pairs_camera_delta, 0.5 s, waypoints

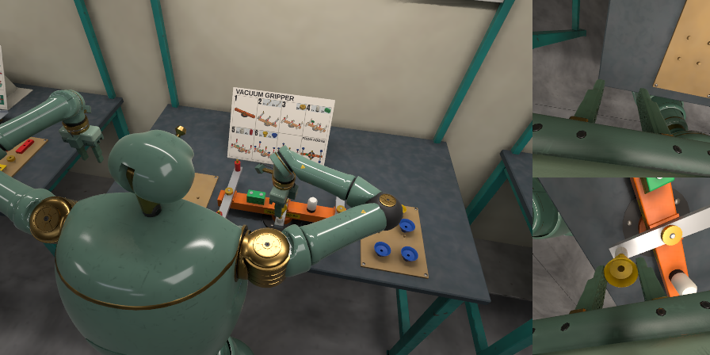R 47 99 1096, -3 69 73, 36 -67 65, 40. L -576 -67 1118, -3 69 72, 98 16 -12, 45. Base. Camera 1019, 3 -69 -72

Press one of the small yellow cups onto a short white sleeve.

R: position x=+1 y=+12 z=+13 rotation rx=+0.0 ry=+0.0 rz=-0.1 grip=-10 | L: position x=+0 y=+0 z=+0 | base forward=+0 left=+0 turn_left=+0.0
